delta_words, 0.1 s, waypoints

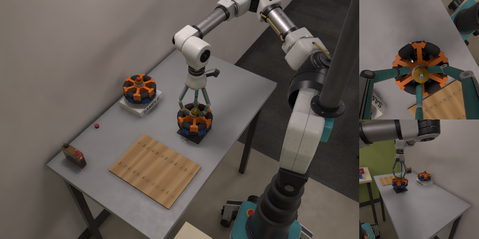R 57 1002 914, -1 100 -1, -17 -1 -99, 43, tips 0 -28 199, 25 14 200, -24 14 200. Base. Camera 1931, 0 76 65, 100 0 0

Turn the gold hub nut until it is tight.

R right 1 up 24 near 3 tipaway 0 open 13t500491500i507505499m492505500 B500500500
